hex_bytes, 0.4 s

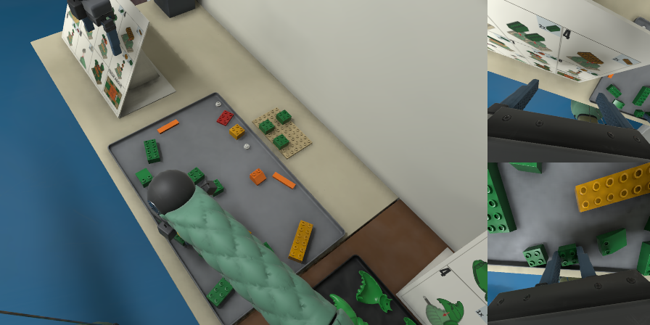R -102 791 296, 0 100 0, 81 0 -58, 30. L -323 597 735, 0 100 0, 70 0 -71, 110. Camera 1594, 4 84 53, 100 -5 0

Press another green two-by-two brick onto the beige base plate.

93381E6757F97F5864D03800800800800800800000
